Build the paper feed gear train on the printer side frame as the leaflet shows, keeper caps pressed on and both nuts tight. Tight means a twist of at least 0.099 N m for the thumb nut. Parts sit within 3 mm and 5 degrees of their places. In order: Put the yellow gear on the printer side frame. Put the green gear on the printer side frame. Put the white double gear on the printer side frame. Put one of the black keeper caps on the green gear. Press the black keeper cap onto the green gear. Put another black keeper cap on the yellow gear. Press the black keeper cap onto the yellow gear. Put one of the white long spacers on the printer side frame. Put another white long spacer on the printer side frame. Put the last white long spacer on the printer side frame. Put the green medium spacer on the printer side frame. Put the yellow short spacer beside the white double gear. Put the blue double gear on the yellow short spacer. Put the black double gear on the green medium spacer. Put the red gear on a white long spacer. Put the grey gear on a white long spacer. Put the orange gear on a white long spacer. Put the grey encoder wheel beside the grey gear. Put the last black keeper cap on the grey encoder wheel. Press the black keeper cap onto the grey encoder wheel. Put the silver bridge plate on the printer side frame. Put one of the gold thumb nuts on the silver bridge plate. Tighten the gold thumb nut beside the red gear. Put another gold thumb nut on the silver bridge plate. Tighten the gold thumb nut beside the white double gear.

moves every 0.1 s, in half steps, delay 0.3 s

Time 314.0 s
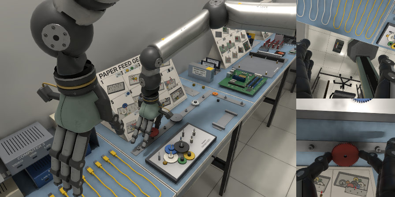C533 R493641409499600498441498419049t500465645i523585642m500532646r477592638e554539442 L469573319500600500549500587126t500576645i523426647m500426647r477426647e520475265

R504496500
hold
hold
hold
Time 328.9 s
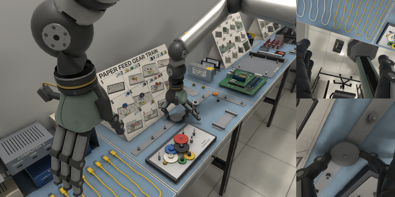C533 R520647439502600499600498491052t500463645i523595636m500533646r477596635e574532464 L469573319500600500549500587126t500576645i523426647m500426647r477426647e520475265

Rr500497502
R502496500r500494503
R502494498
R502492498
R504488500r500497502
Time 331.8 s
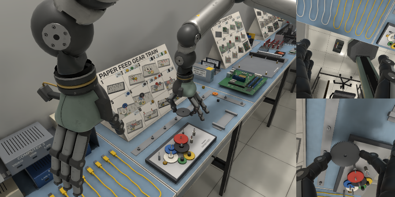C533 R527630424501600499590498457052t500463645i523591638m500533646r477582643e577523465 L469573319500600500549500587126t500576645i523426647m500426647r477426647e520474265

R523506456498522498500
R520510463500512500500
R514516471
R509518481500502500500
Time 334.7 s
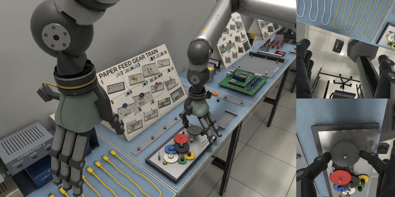C533 R535638407502600498576498435052t500463645i523591638m500533646r477582643e570531461 L469573319500600500549500587126t500576645i523426647m500426647r477426647e520475265

R502502500
hold
hold
hold
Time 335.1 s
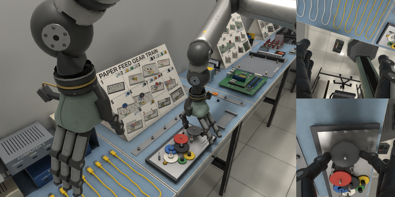C533 R535639407502600499576498435052t500463645i523591638m500533646r477582643e570531461 L469573319500600500549500587126t500576645i523426647m500426647r477426647e520475265

Rt500503500m500496500
Rt500501500m500500501
Rt500499500m500501500
Rt500499500
R502500500t500499500m500501499
Rt500498500
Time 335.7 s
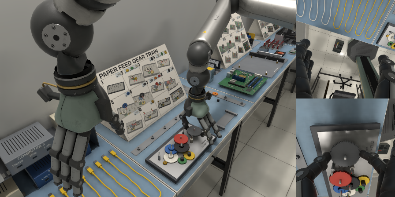C533 R535639407502600498576498435054t500463645i523591638m500535647r477582643e570531461 L469573319500600500549500587126t500576645i523426647m500426647r477426647e520475265

Rt500494500i500501499m500505500r500501499
Rt500491500i500506496m500509500r500511494
Ri500507494m500509500r500513492
Ri500509493r500513491
Ri500507494r500506495
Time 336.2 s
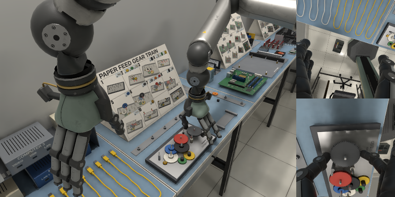C533 R535640407502600498576498435058t500461645i523591638m500536646r477582643e570532461 L469573319500600500549500587126t500576645i523426647m500426647r477426647e520475265

Rr500505496
R504494500i500502498
R504484502i500503497
R504470504r500505496
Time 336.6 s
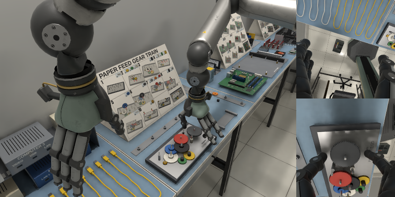C533 R535640407502600498576498435074t500453645i523601631m500545646r477593637e570532461 L469573319500600500549500587126t500576645i523426647m500426647r477426647e520475265

R507458510
R511458519500504500500
R514470531500512500500r500504496
R514484535500514500500r500504496
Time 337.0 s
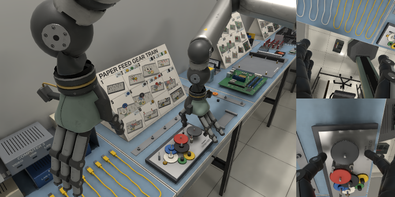C533 R535636407501600498576498435074t500453645i523600632m500545646r477596635e571530461 L469573319500600500549500587126t500576645i523426647m500426647r477426647e520475265

R512490531500512500500
R509494519
hold
R502498502
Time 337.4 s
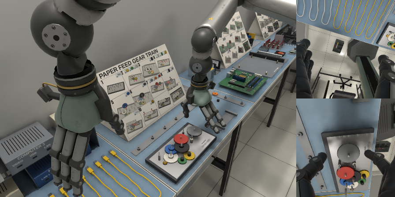C533 R537630413501600498572498430074t500453645i523600632m500545646r477598633e578526466 L469573319500600500549500587126t500576645i523426647m500426647r477426647e520475265

hold
hold
Rt500498501m500502501
Rt500491502m500509502
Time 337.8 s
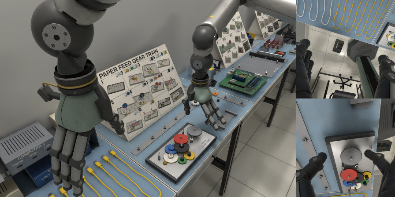C533 R538629415501600498570498429074t500453645i523600632m500545646r477598633e580526467 L469573319500600500549500587126t500576645i523426647m500426647r477426647e520475265

Rt500481502m500519502
Rt500477500m500524500r500503498
Rt500481499m500521498
Rm500512498r500504496
Rt500493499
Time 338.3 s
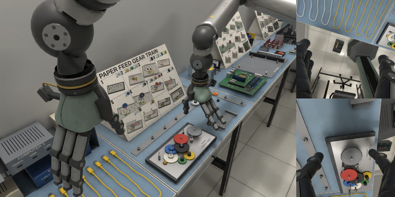C533 R538629416501600498570498429106t500438647i523600632m500562649r477599633e580526467 L469573319500600500549500587126t500576645i523426647m500426647r477426647e520475265

Rt500495499
Rt500497499
R504500502t500503499i500503498m500496500
R506498506t500507500m500493500
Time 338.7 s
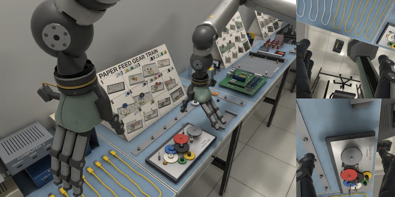C533 R538629416501600498570498429126t500426646i523600632m500574647r477602630e580526467 L469573319500600500549500587126t500576645i523426647m500426647r477426647e520475265

R509498513500502500500t500510500m500490500
R513498523t500511500m500490500
R520500535500504500500t500509500m500489500e531496518
R523500543500508502500t500508500m500489500e539496522
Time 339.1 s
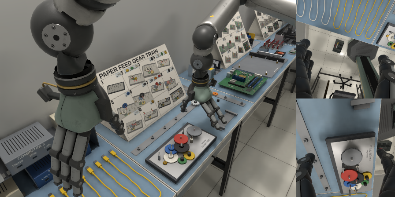C533 R539629416501600498570498429121t500430645i523602630m500568647r477602629e581526468 L469573319500600500549500587126t500576645i523426647m500426647r477426647e520475265

R527500550500512500500t500506499m500489500
R532498558500514500500t500506499m500489500
R534498566500516500500t500506499m500489497
R536498570500518500500t500507499m500489493
